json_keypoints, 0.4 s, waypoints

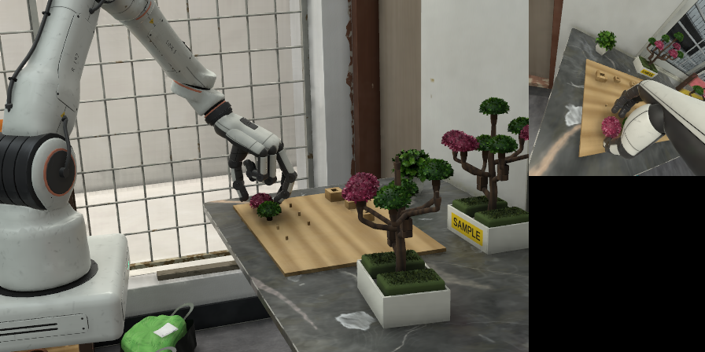R 471 434 49, 0 0 -100, 92 -38 0, 60, tips 22 26 177, 34 106 178, 9 108 178, -14 57 94, -30 55 85. Base. Camera 289 -1169 544, 11 96 -27, 99 -13 -6
{"arm": {"points": [471.8, 433.8, 169.4, 434.4, 449.0, 49.5, 508.4, 418.1, 49.3], "thumb": [21.8, 25.6, 176.7], "index": [34.1, 106.5, 177.8], "middle": [8.9, 107.7, 178.2], "ring": [-13.9, 56.9, 93.7], "little": [-30.4, 55.3, 84.6]}, "base": [0.0, 0.0, 0.000]}

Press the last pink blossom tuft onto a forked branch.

{"arm": {"points": [473.3, 433.8, 159.4, 436.5, 449.1, 39.3, 510.3, 417.4, 39.5], "index": [34.1, 106.1, 177.8], "middle": [8.9, 107.3, 178.1], "ring": [-14.0, 57.0, 92.7], "little": [-30.0, 55.6, 83.6]}, "base": [0.1, -0.3, 0.000]}
